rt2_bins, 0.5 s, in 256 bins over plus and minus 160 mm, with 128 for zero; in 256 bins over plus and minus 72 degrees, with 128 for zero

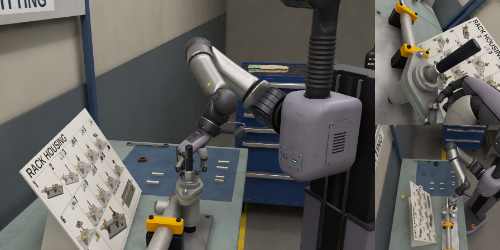R 386 -57 136, 0 0 -100, 100 0 0, 8, tips 14 25 90, 15 55 91, 6 36 62, -8 34 55. Base. Camera 782 759 572, -41 -86 -31, -90 43 -1

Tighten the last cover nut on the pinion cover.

0 128 128 128 128 128 128 254 128 130 128 129 123 128 128 128 128 128 128 128 128 128 128
